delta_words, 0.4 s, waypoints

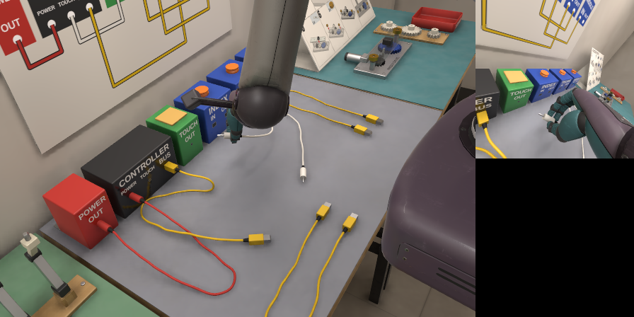R -47 500 678, -21 95 23, 4 -22 97, 6, tips 15 36 124, 24 58 125, 6 57 125, -10 43 56, -22 42 51. Base. Camera 1394, -5 64 77, 100 8 0

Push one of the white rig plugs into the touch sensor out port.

R left 39 down 26 away 7 tipnear 16 cw 34 tipright 5 close 6t502515495i499492497m499492496r500500500l500500500 B500500500
